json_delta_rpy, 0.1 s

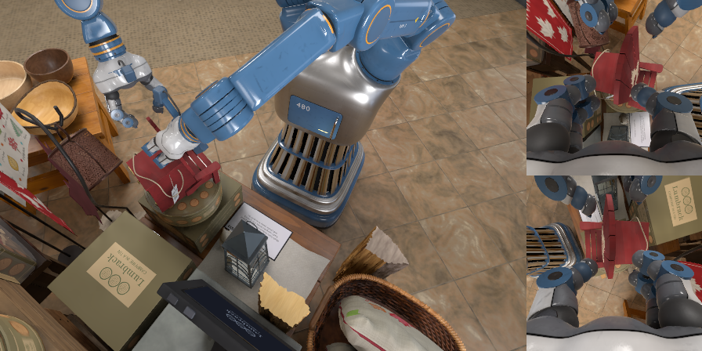R 589 -267 447, 17 41 -90, 91 -42 -2, 40, tips 0 -32 116, 15 30 117, -15 30 118. L 621 -171 434, 2 -66 -75, -99 8 -9, 40, tips 0 32 116, 15 -31 117, -15 -30 117. Camera 863 171 915, -47 -24 -85, -48 87 2

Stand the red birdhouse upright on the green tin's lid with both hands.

{"right": {"position": {"x": -1.5, "y": -7.3, "z": 16.8}}, "left": {"position": {"x": 2.3, "y": 9.8, "z": 15.0}}}
